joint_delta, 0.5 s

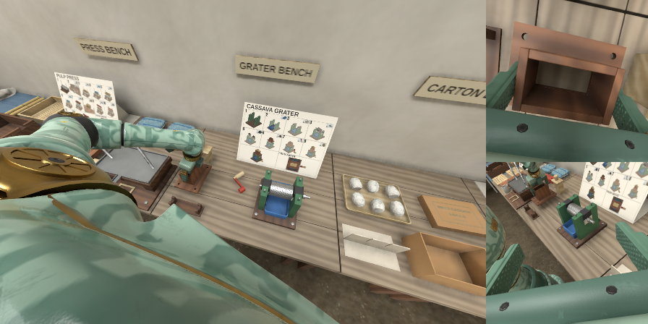R joints -23 64 30 115 -71 85 -94, 340 -312 1148, 21 91 -35, 97 -24 -5, 110. L joints 38 70 -70 102 79 -91 -9, 331 469 859, -7 30 -95, 97 25 0, 96. Torso joints 424. Base. Camera 103 41 1454, 52 34 -79, 55 -84 0

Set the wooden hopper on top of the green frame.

L563581530744587343481490 B500500500
